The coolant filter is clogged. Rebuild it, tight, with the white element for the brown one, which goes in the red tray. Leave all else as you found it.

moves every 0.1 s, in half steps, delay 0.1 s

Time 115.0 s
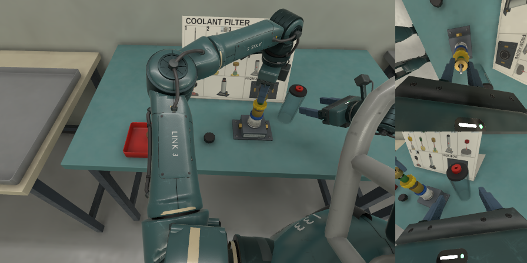C553 R588624370460556573588500548080e673601288 L547616370500600500547500588029e487562325

L498504501500602500500
L498504501500610500500
L498504501500612500500
L498504501502614499500
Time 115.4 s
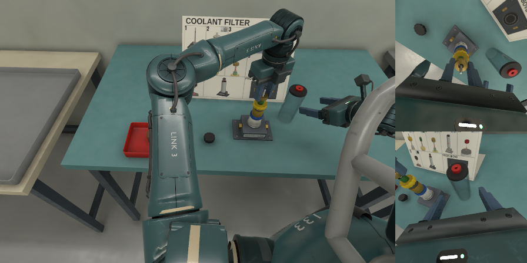C553 R588624370460556573588500548080e673601288 L548616370500600500594500533029e486565326

L498504501502614499500
L498504501500612500500e496506500
L497504499500612500500
L497504499500612500500
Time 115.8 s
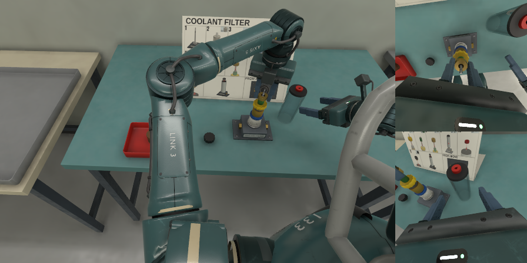C553 R588624370460556573588500548080e673601288 L548616370500600500588500452029e486567327

L496504500500614500500
L496504500500614500500
L497504502501612502500
L497504502501612502500
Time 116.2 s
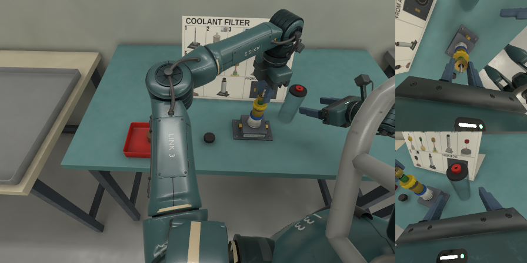C553 R588624370460556573588500548080e673601288 L548616370501600500523500403029e486569328

L497504502501612502500
L497504502501612502500
L497504502501612502500
L495504503500614500500
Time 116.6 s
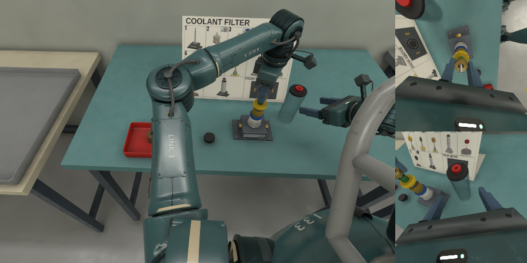C553 R588624370460556573588500548080e673601288 L548617369500600500444500417029e486571328

L495504503500614500500
L496504505503612501500
L498504504503612501500e497500499
L498504504502612499500
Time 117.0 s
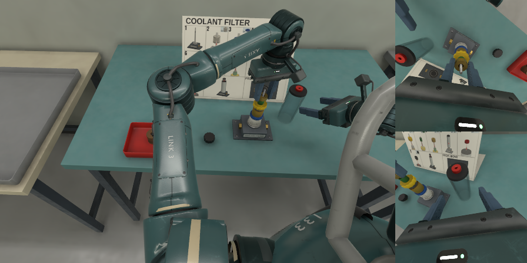C553 R588624370460556573588500548080e673601288 L548617369500600500401500487029e486573329

L498504504500610500500
L498504504500592500500
L498502504500568500500
L498502504500538500500
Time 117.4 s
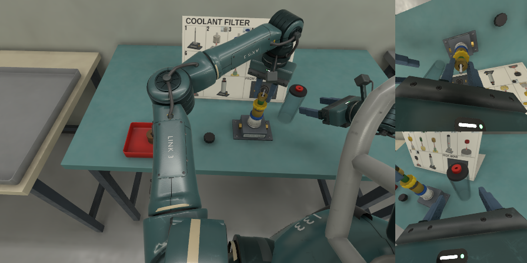C553 R588624370460556573588500548080e673601288 L548617369500600500417500556029e486574329

L498502504502514499500
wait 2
L498498504
L498494504
hold
L498494504500500500500
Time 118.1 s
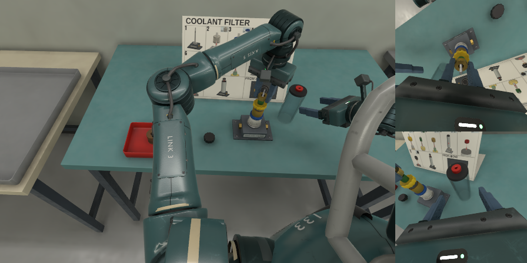C553 R588625370460556573588500548080e673601288 L548617369500600500424500565029e486574329

hold
hold
L498494504500468500511
L498494504500434500500
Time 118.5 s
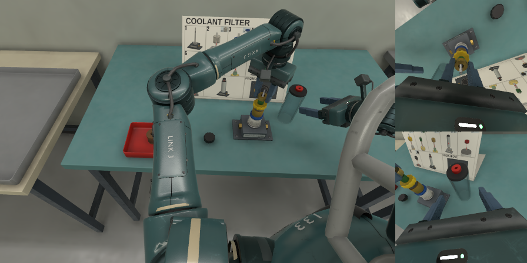C553 R588624370460556573588500548080e673601288 L548617369500600499422500563029e486574329

L499496503500410500500
R500500500 L502500499500396500500
L502500499500390500500
L500500500500388500500
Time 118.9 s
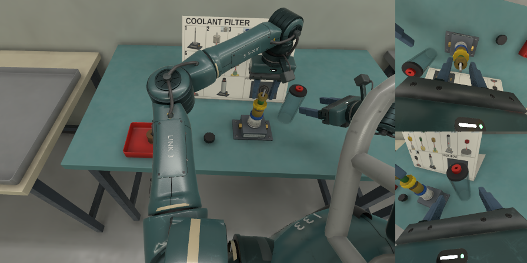C553 R588624370460556573588500548080e673601288 L547616370500600500400500498040e486573329

L500500500500388500500
L500500500500390500500
L500500500500390500500e501486497
L500502500500388500500
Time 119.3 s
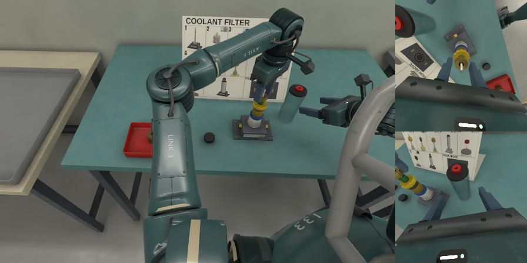C553 R588624370460556573588500548080e673601288 L547616370500600500434500425040e486572328

L502500499500388500500
L502500499500388500500
L500500500500388500500
L500502500500388500500
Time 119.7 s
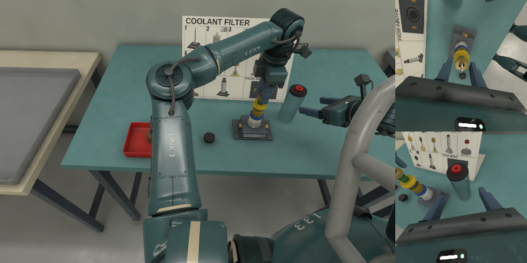C553 R588624370460556573588500548080e673601288 L547616370500600500512500401040e486569328

L500500500500390500500
L500500500500390500500
L500500500500388500500
L502500499500388500500
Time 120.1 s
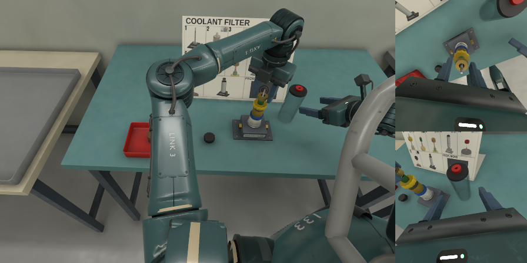C553 R588624370460556573588500548080e673601288 L547616370500600500582500442040e486568327

L502500499500388500500e499484494
L500502500500388500500
L500500500500390500500
L500500500500390500500
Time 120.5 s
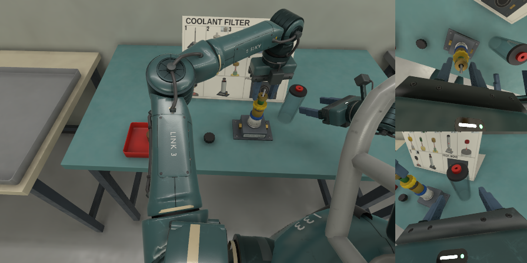C553 R588624370460556573588500548080e673601288 L548616370500600500598500522040e486565327

L500500500500388500500
L500500500500388500500
L500500500500388500500
L500502500500392500500
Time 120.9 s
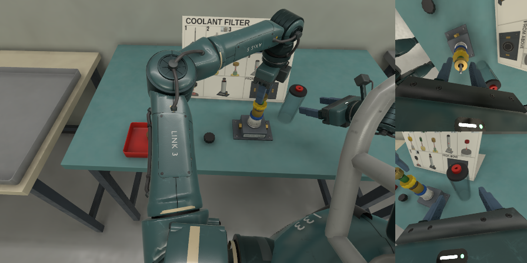C553 R588624370460556573588500548080e673601288 L548616370500600500549500587040e487563326

L499502498500404500500
L500500500500426500478
L500500500500486500500
L500500500500548500500
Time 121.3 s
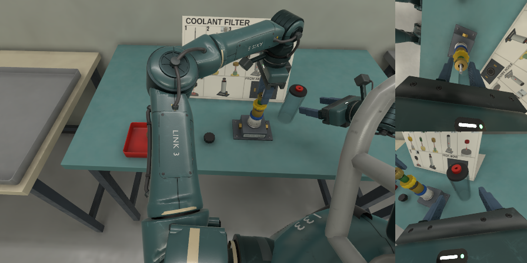C553 R588624370460556573588500548080e673601288 L548617370500600500490500600031e487561325

L500500500500586500500e498506501
L500500500500604500500
L500500500500612500500
L500500500500612500500
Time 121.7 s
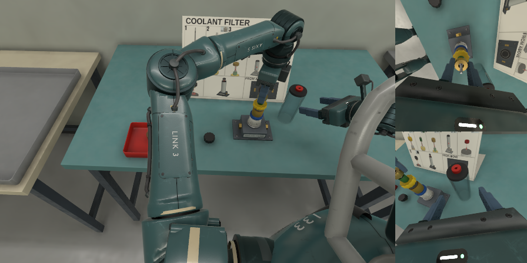C553 R588624370460556573588500548080e673601288 L548617370500600500553500585028e487562325

L498500501500612500500
L498500501500612500500
L500500500500612500500
L501500502500610500500
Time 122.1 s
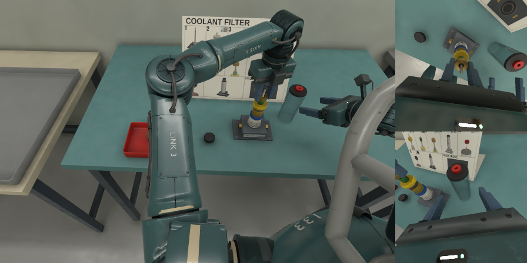C553 R588624370460556573588500548080e673601288 L548617369500600500599500517028e486565327

L501500502500610500500
L501500502500612500500
L501500502500612500500
L501500502502612499500e498502501
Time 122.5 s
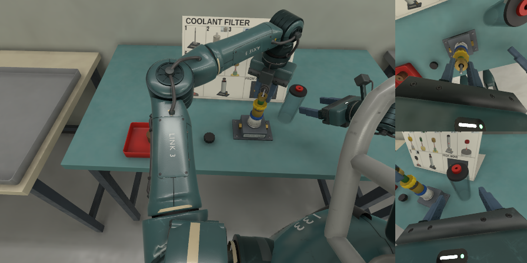C553 R588624370460556573588500548080e673601288 L548617369500600499579500439028e486568327

L501498502502612499500
L501498502500612500500
L501498502500612500500
L501498502502612499500
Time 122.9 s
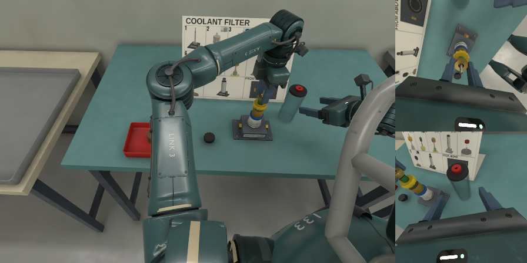C553 R588624370460556573588500548080e673601288 L548617370500600500507500400028e486569328

L501498502502612499500
L501498502500612500500
L501498502500612500500
L500498500502612499500
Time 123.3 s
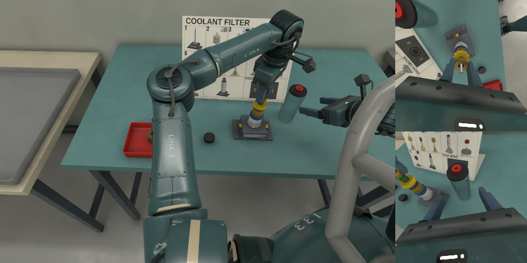C553 R588624370460556573588500548080e673601288 L548617370500600500431499428028e486572328

L500498500502612499500
L500498500500612500500
L500498500500610500500
L500498500500608500500
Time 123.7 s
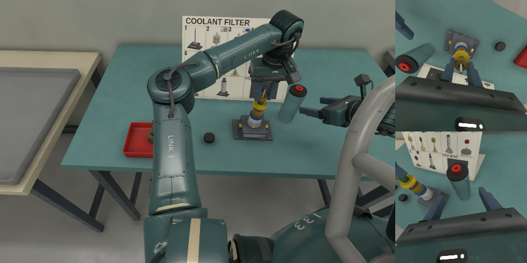C553 R588624370460556573588500548080e673601288 L548617370500600500400500503028e486573329

L500498500500598500500
L500498500500580500500
L500498500500546500500
L498498501500516500500
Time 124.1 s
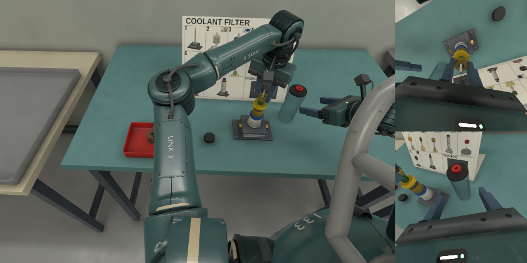C553 R588624370460556573588500548080e673601288 L548617370500600500423500563028e486575329

hold
hold
L498498501500468500511e499492498
L500498500500432500500
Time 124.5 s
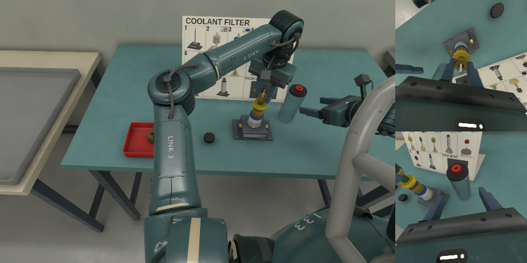C553 R588624370460556573588500548080e673601288 L548617370500600500423500564028e486575329

L500498500500408500500
L500498500500394500500
L500498500500390500500
L500500500500390500500
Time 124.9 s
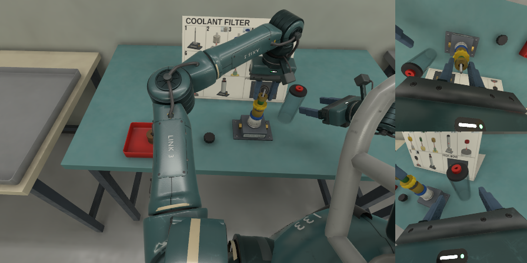C553 R588624370460556573588500548080e673601288 L548617370500600500400500498037e486573329

L500502500500388500500
L500502500499388498500
L500500500499388498500e498488497
L500500500500388500500
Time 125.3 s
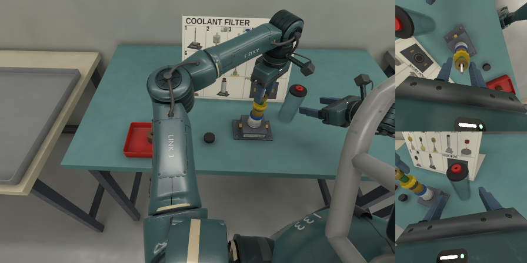C553 R588624370460556573588500548080e673601288 L548617370500600500434500425039e486572328

L500500500500388500500
L500500500500390500500
L500500500500390500500
L502500499500388500500
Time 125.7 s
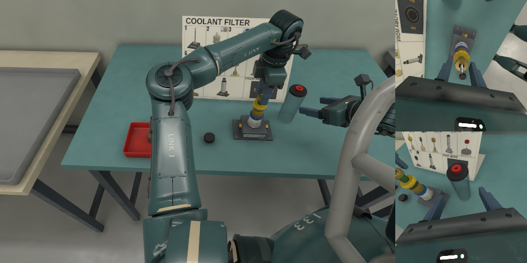C553 R588624370460556573588500548080e673601288 L548617370500600500511500401039e486570328

L502500499500388500500
L500500500500388500500
L500500500500388500500
L500500500500390500500
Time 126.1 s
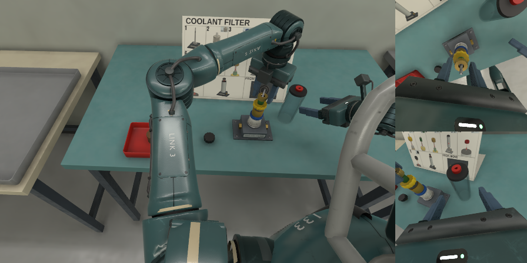C553 R588624370460556573588500548080e673601288 L548617370500600500582500442039e486568327

L500500500500390500500
L500500500500388500500e501482494
L500500500500388500500
L500498500500388500500
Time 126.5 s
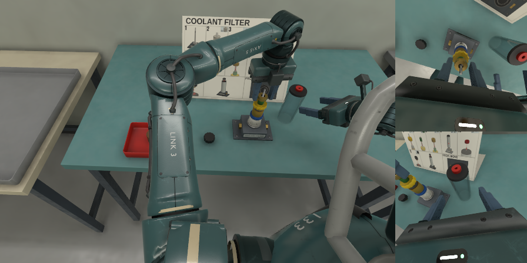C553 R588624370460556573588500548080e673601288 L548617370500600500598500522039e486566327

L499500498500388500500
L500500500500388500500
L500500500499390498500
L500500500500392500500
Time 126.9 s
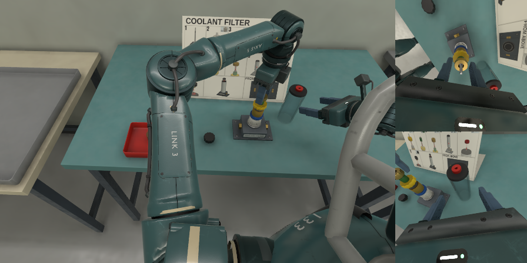C553 R588624370460556573588500548080e673601288 L548617370500600500549500587039e487563326

L498500501498402501500
L500500500500426500478
L500500500500486500500
L500500500500548500500
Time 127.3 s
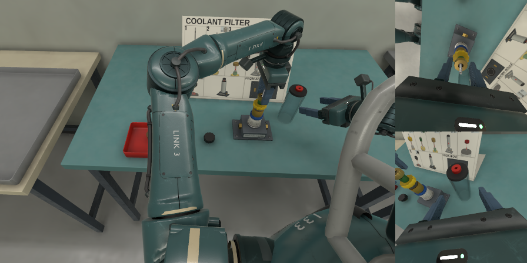C553 R588624370460556573588500548080e673601288 L548617370500600500490500600034e487561325

L500500500500586500500
L500500500500604500500
L500500500500610500500
L500500500500612500500
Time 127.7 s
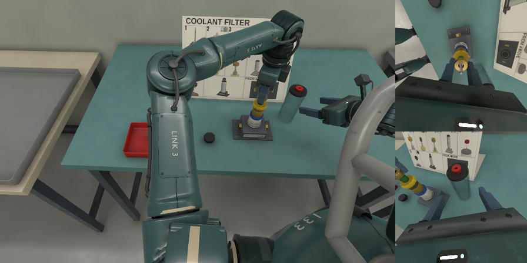C553 R588624370460556573588500548080e673601288 L548617370500600500553500585029e487563326

L500500500500612500500
L500500500500612500500
L500500500500612500500e499506503
L501500502500612500500
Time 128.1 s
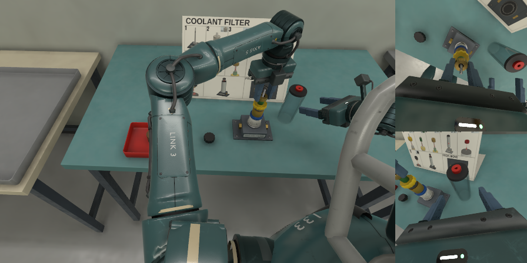C553 R588624370460556573588500548080e673601288 L548617370500600500598500518029e486566327

L501500502500612500500
L501500502500612500500
L501500502500612500500
L501500502500612500500
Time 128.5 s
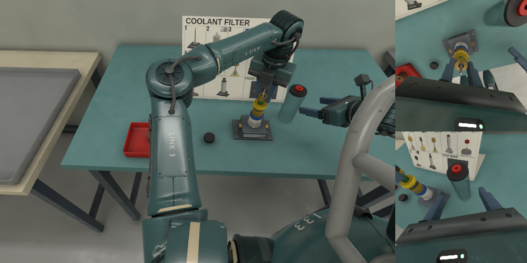C553 R588624370460556573588500548080e673601288 L548617370500600500579500438029e486568327

L501500502500612500500
L501500502500610500500
L501500502500610500500
L501500502500612500500
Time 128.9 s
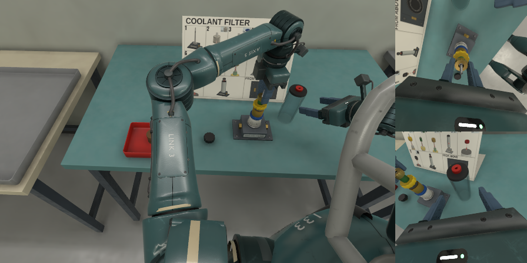C553 R588624370460556573588500548080e673601288 L548617370500600500508500400029e486570328

L501500502500612500500
L501500502500612500500
L500500500500612500500e500500500
L500500500500612500500
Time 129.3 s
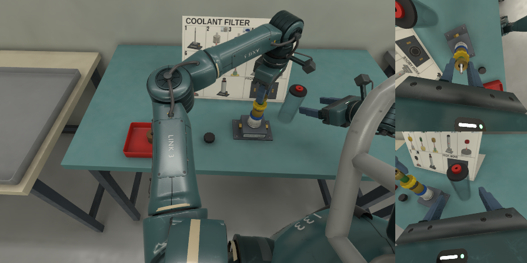C553 R588624370460556573588500548080e673601288 L548617370500600500431500428029e486572328

L500500500500612500500
L500500500500612500500
L500500500500612500500
L500500500500608500500
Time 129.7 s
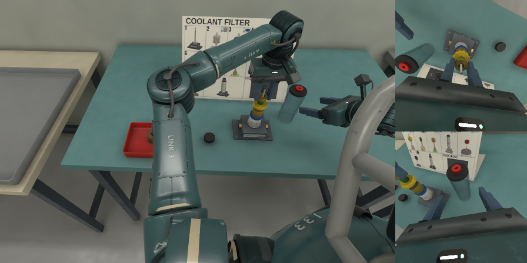C553 R588624370460556573588500548080e673601288 L548617370500600500400500503029e486573329

L500500500500596500500
L500500500500580500500
L498500501500548500500
hold
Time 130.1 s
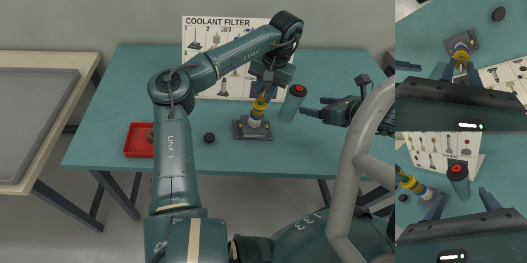C553 R588624370460556573588500548080e673601288 L548617370500600500423500563029e486574329

hold
hold
L500500500500468500511
L500500500500432500500
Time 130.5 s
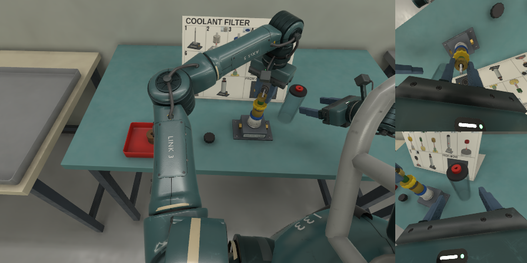C553 R588624370460556573588500548080e673601288 L548617370500600500423500564029e486575329

L500500500500408500500
L500498500500396500500
L500500500500390500500
L500500500500388500500e498490497
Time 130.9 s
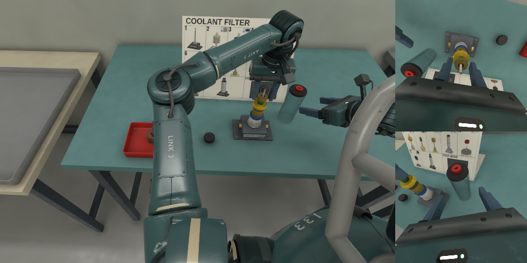C553 R588624370460556573588500548080e673601288 L548617370500600500400500498040e486574329

L500500500500388500500
L500500500500390500500
L500500500500390500500
L500500500502388499500
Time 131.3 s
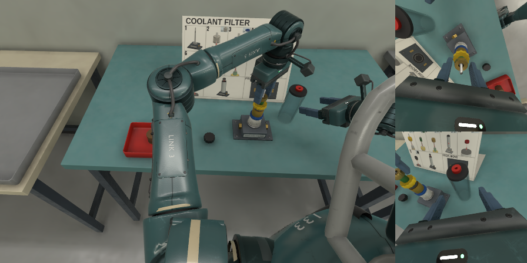C553 R588624370460556573588500548080e673601288 L548617370499600500434499425040e486572328

L500500500502388499500
L500500500499388498500
L500500500499388498500e501486497
L500500500500388500500
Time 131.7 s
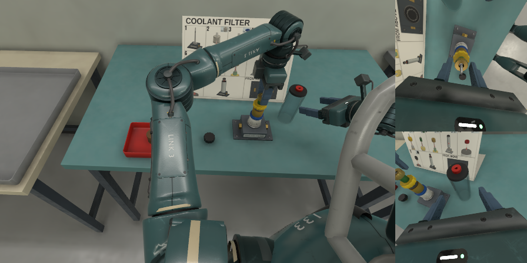C553 R588624370460556573588500548080e673601288 L548617370500600500512500401040e486571328

L500500500500390500500
L500500500500390500500
L500500500500388500500
L502500499500388500500
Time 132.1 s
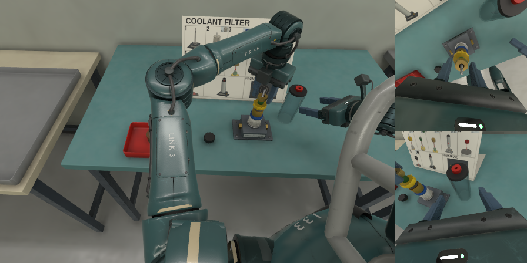C553 R588624370460556573588500548080e673601288 L547617370500600500582500442040e486568327

L500500500500388500500
L500500500500388500500
L500500500500390500500
L500500500500390500500
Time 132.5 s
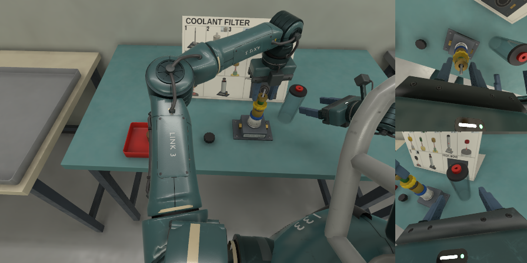C553 R588624370460556573588500548080e673601288 L548617370500600500598500522040e486566327

L500500500500388500500
L500500500500388500500e504482495
L500500500500388500500
L502500499499390498500
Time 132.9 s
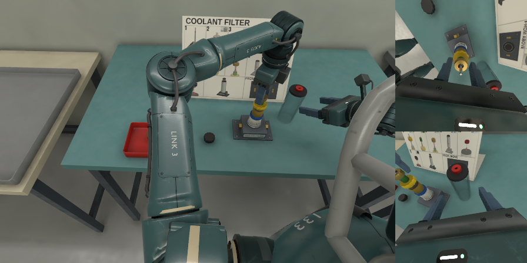C553 R588624370460556573588500548080e673601288 L548617370500600500549500587040e486564326

L500500500499404498500
L500500500500428500478
L500500500500486500500
L500500500500546500500
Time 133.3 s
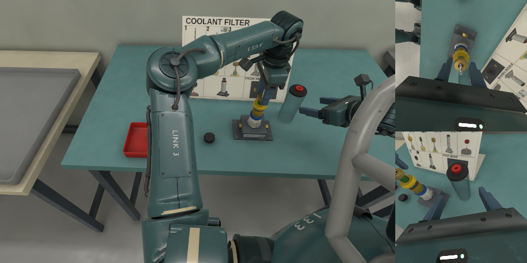C553 R588624370460556573588500548080e673601288 L548617370500600500491500600035e487561325

L498500501500586500500
L498500501500604500500
L498500501500610500500
L498500501500612500500
